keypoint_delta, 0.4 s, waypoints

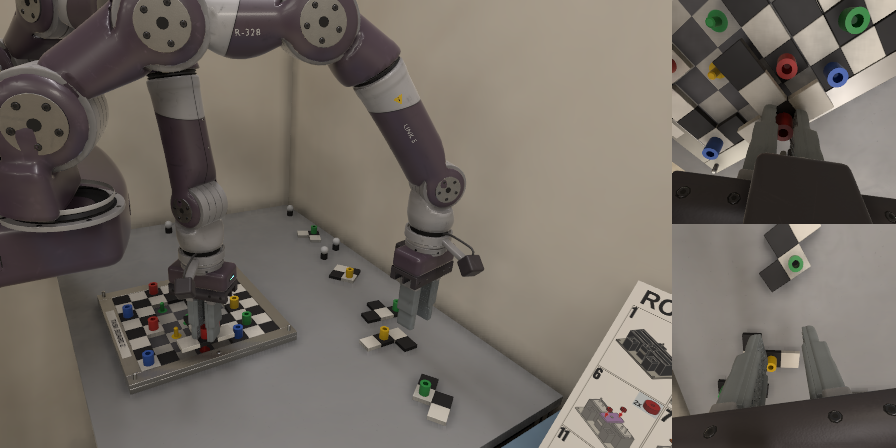R 155 417 641, 0 100 0, -72 0 -69, 34. L -183 479 654, 0 100 0, 98 0 -20, 16. Base. Camera 533, 3 39 92, 100 -7 0

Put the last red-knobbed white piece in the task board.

R499500500500499500500499500 L499500502484500503515500497 B500500500
